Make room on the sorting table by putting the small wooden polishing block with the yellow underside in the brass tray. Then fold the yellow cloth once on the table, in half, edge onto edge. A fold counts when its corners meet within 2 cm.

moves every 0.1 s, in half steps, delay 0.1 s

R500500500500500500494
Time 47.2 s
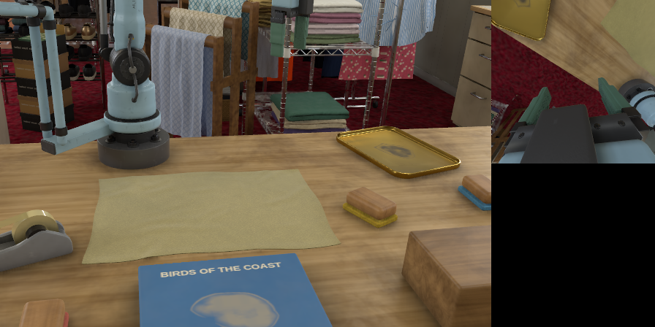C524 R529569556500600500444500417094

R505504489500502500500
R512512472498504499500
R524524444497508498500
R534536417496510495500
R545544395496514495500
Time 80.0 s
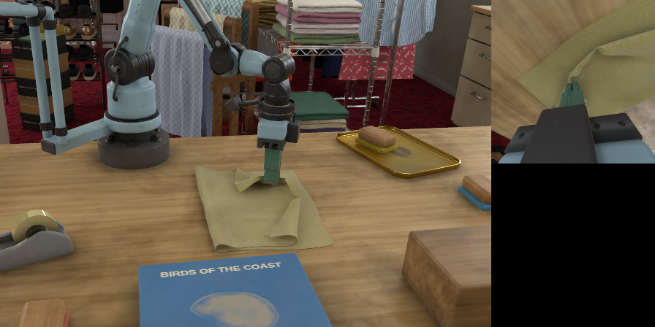C524 R518617488500600500477500403002

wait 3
R503496502500514500500
R507490504500530500500
R512488508500548500500
R517490511500558500500
R520496516500566500500
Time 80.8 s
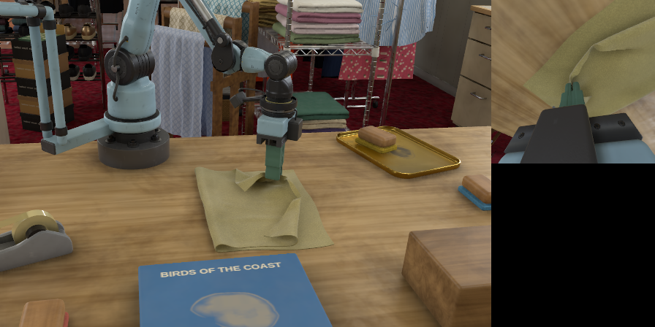C524 R519616489500600500465500406002

R526500518500568500500
R528510519500570500500
R528520519501570498500
R523528516501568498500
R520528513500564500500
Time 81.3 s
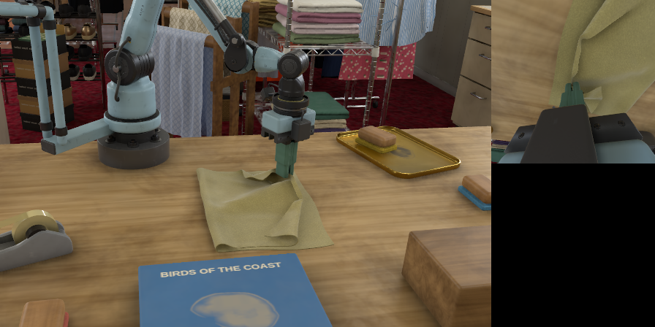C524 R526617493500600500417499445002

R513522509500552500500
R508514506500536500500
R503508502501520498500
hold
hold
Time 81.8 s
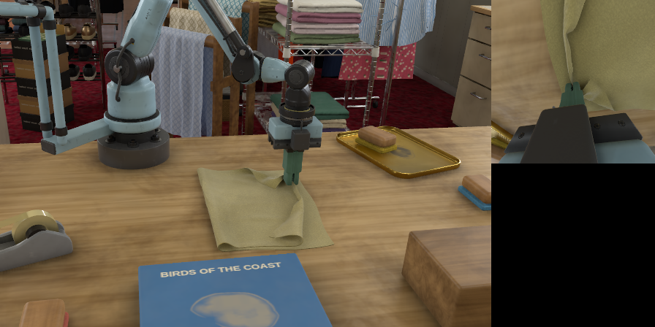C524 R529622496500600500402500480002

hold
R500500500499500502522
hold
hold
hold
hold
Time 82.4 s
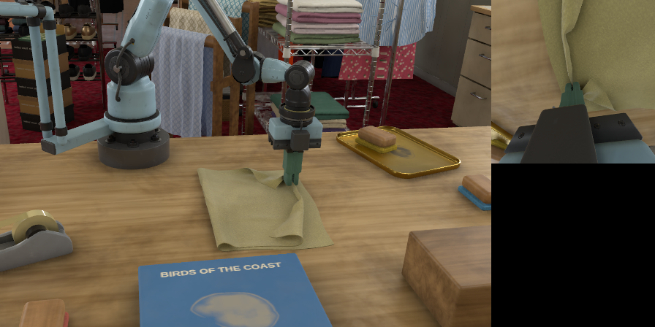C524 R529622496499600500402499481002

hold
hold
hold
R500474500
R497450501500498500500
R488446504500482500500
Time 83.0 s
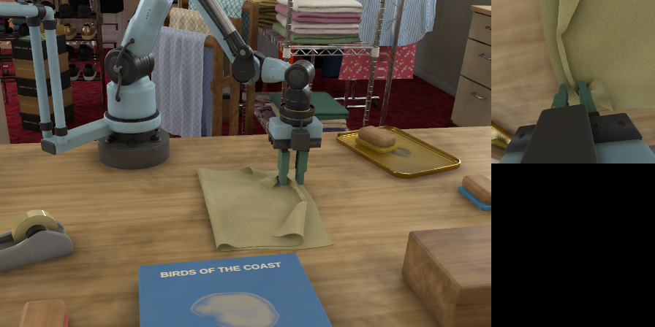C524 R529621495499600500402499481024

R479460505500464500500
R474478506500444500500
R471490507500432500500
R470498509500430500500
R470502509500432500500
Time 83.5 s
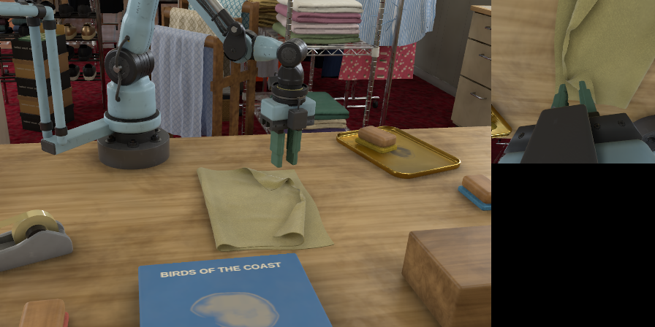C524 R524612497500600500414500450024

R475502505500446500500
R483502503502464501500
R492502502502480501500
hold
R497500501
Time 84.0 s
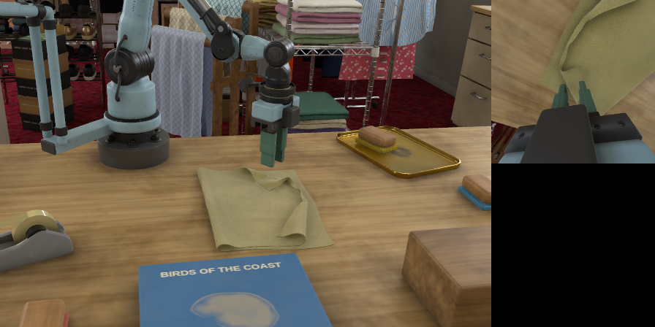C524 R519612498500600500440500420024

hold
R500500500
hold
hold
R493506478500494500500
R484514456500490500500
